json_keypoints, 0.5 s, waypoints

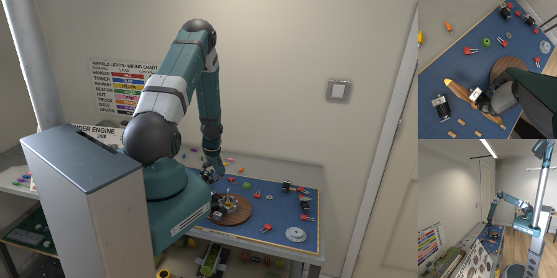R 461 223 89, -22 56 -80, 31 -74 -60, 10, tips 15 29 124, 15 64 125, 7 44 63. Base. Camera -278 -458 794, 66 59 -47, 66 -75 -1
{"arm": {"points": [488.3, 156.4, 184.7, 456.8, 234.4, 97.8, 466.0, 212.5, 79.9], "thumb": [14.9, 29.2, 124.1], "index": [15.4, 63.7, 124.9], "middle": [6.9, 44.3, 62.6]}, "base": [0.0, 0.0, 0.000]}

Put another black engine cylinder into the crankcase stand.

{"arm": {"points": [528.2, 69.5, 179.4, 482.4, 135.2, 89.5, 491.7, 122.1, 77.5], "thumb": [17.0, 49.7, 117.0], "index": [18.5, 44.4, 118.0], "middle": [6.9, 44.4, 62.5]}}
